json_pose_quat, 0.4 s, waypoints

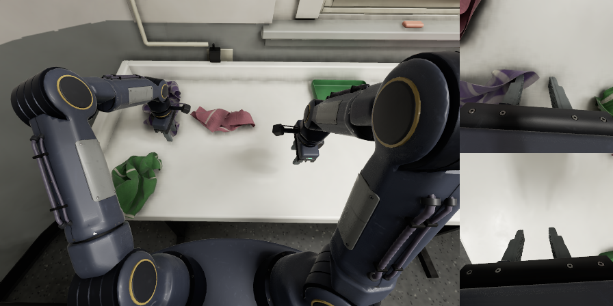R 426 -210 102, 18 0 -98, 98 -1 18, 40. L 580 231 17, 3 -1 -100, -99 14 -3, 40. Base. Head 0 56. Camera 44 0 681, 56 0 -83, 0 -100 0
{"right": {"position": [0.426, -0.210, 0.102], "rotation": [0.064, 0.708, 0.700, 0.065], "gripper": 0.040}, "left": {"position": [0.580, 0.231, 0.017], "rotation": [0.009, -0.654, 0.756, -0.015], "gripper": 0.040}, "base": [0.000, 0.000, 0.000], "head": [0.001, 0.979]}

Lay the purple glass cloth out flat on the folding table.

{"left": {"position": [0.580, 0.231, 0.013], "rotation": [0.009, -0.653, 0.757, -0.015]}, "head": [0.000, 0.979]}
